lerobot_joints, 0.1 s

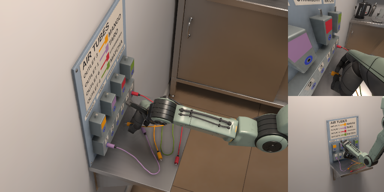R joints -12 24 82 -27 -86 107, 737 54 70, 45 25 -86, 7 -97 -25, 0, tips 21 42 129, 25 67 131, 8 54 76, -14 52 67. Torso joints 731. Camera 420 879 1291, 20 -61 -77, -94 -33 1
{"j1.pos": -12.3, "j2.pos": 24.5, "j3.pos": 81.6, "j4.pos": -27.3, "j5.pos": -86.3, "j6.pos": 107.4, "grip.pos": 0, "thumb_x.pos": 21.3, "thumb_y.pos": 42.0, "thumb_z.pos": 128.6, "index_x.pos": 24.7, "index_y.pos": 67.1, "index_z.pos": 131.4, "middle_x.pos": 8.3, "middle_y.pos": 53.9, "middle_z.pos": 76.0, "ring_x.pos": -13.7, "ring_y.pos": 52.3, "ring_z.pos": 66.8, "t1.pos": 730.5}

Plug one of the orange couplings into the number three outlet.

{"j1.pos": -12.4, "j2.pos": 27.1, "j3.pos": 77.2, "j4.pos": -26.6, "j5.pos": -84.9, "j6.pos": 107.9, "grip.pos": 0, "thumb_x.pos": 25.4, "thumb_y.pos": 65.7, "thumb_z.pos": 114.6, "index_x.pos": 29.5, "index_y.pos": 45.0, "index_z.pos": 115.3, "middle_x.pos": 8.3, "middle_y.pos": 53.9, "middle_z.pos": 76.0, "ring_x.pos": -13.7, "ring_y.pos": 52.3, "ring_z.pos": 66.9, "t1.pos": 730.5}
